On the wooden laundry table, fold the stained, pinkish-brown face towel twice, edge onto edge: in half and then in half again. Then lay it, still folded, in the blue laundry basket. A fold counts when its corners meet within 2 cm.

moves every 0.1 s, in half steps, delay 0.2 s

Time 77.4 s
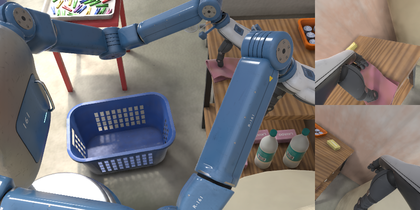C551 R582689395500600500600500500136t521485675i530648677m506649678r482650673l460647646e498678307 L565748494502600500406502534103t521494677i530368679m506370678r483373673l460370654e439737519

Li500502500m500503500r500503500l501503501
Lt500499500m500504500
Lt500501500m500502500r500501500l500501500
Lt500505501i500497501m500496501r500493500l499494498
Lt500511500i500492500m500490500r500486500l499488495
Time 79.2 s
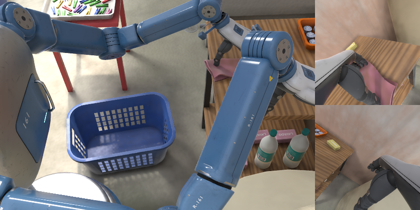C551 R582689395500600500600500500136t521485675i530648677m506649678r482650673l460647646e498678307 L565748494502600500406502534131t521510676i530360678m506355677r483360673l461362651e439737519

Lt500488502i500505501m500505501
L499504498m500505501
hold
Lt500496500i500501500r500501500l500500501
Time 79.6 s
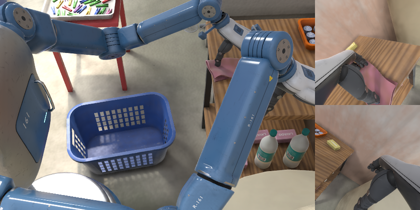C551 R582689395500600500600500500136t521485675i530648677m506649678r482650673l460647646e498678307 L565748494502600500406502534121t521503677i530363679m506358678r483364673l461363651e439737519

Lt500499500i500499500r500502500
L496506499500502500500t500501500m500501500l500501501
L487506499500506500500
L477506500500512500500t500502500
L473506501500516500500i500499499
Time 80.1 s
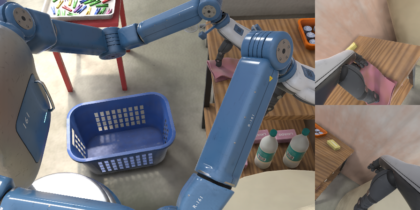C551 R582689395500600500600500500136t521485675i530648677m506649678r482650673l460647646e498678307 L565748494502600500406502534118t521501678i530363679m505360678r483365673l461364651e439737519

L475506501500514500500t500503499
hold
Lt500503499
Lt500502500i500501500r500501500l500501500
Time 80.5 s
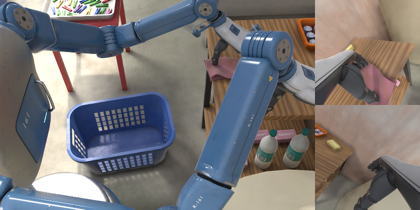C551 R582689395500600500600500500136t521485675i530648677m506649678r482650673l460647646e498678307 L561748494502600500410502543119t521502677i530362678m505360678r483365673l461364652e437737521

hold
L498494499
L496480499t500502500i500499501r500498500l500499500
L494468502500498500500t500504500i500497501m500499500r500494500l500497499
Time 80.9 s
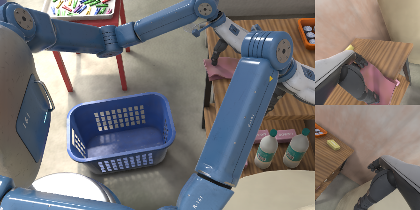C551 R582689395500600500600500500136t521485675i530648677m506649678r482650673l460647646e498678307 L560748494502600500410502543120t521503677i530362678m505360678r483366673l461366652e436737521

L487460506499492498500t501504500i500497500r500492500l500494498
L478462512498484494500l500495498
L469468515497474490500
L465476516497468490500
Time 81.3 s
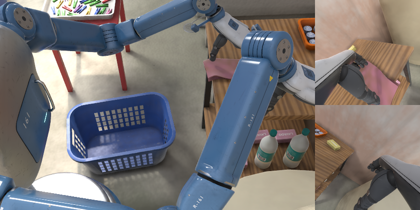C551 R582689395500600500600500500136t521485675i530648677m506649678r482650673l460647646e498678307 L559741495503600500408503539127t521507677i530360678m505359678r483359673l461361650e437735522

L464478518497466490500
L464480518497468490500
L465482516498470492500
L470484512500474494500
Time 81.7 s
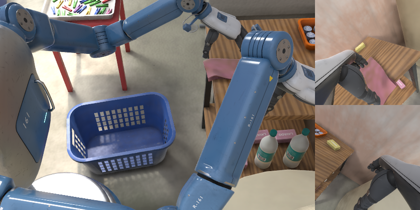C551 R582689395500600500600500500136t521485675i530648677m506649678r482650673l460647646e498678307 L553736499511599498402511518127t522508677i530359678m505359678r483358673l461361650e428739524

L478488510501480496500
L485492506499486496500
L490496503
hold
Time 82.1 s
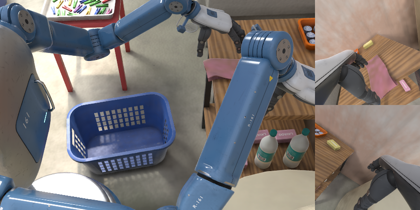C551 R582689395500600500600500500136t521485675i530648677m506649678r482650673l460647646e498678307 L548733502517599500401517501127t522508677i530359678m505359678r483358673l461361650e421743524

hold
hold
hold
hold
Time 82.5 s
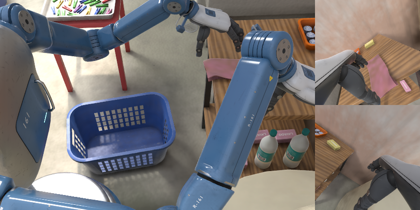C551 R582689395500600500600500500136t521485675i530648677m506649678r482650673l460647646e498678307 L547733502517599499401517499127t522508677i530359678m505359678r483358673l461361650e420743524

Lt499502500i498498500m500513499r499505500
Lt500504499i496496499m500542487r499531495l501515505
Lt500506499i493494499m502568457r502575466l506557499
Lt500505498i494495498m503561440r503574437l510582466
Lt500504499m503533449r501545430l507563433
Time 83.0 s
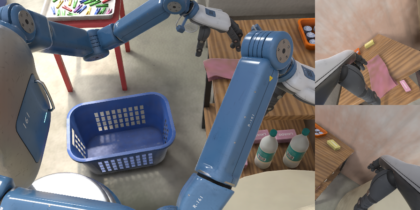C551 R582689395500600500600500500136t521485675i530648677m506649678r482650673l460647646e498678307 L547733502517599499401517499117t521511677i527356678m505390671r482380671l462372654e420743524

Lr501513461l502522438
Lm501503490l500501471
Lm500500493r500500497l500497492
Lm500500495r501500497l501500497
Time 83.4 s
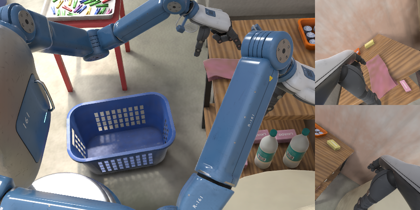C551 R582689395500600500600500500136t521485675i530648677m506649678r482650673l460647646e498678307 L547733502517599499401517499100t521516675i522352676m508438612r485443599l470446590e420743524

L495502495501500498500t500497501i499511502r500499494l500499496
L490504492502500491500t500494501i499514502r500500496
L483508492501500487500t500491501i500516501l500500499
L481508493500498485500t500490500i500512500
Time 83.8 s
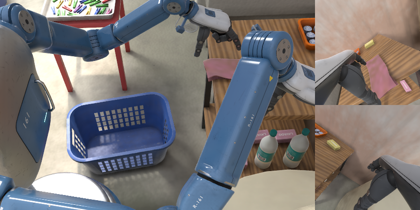C551 R582689395500600500600500500136t521485675i530648677m506649678r482650673l460647646e498678307 L547733502518598500402518500095t521514676i521358677m508438606r486443595l470445585e420743524

L481508493500498485500t500490500i500511500
L481508493500498485500t500489500i500510500
L481508493500500485500t500489500i500510500
L481510491500500485500t500489500i500510500
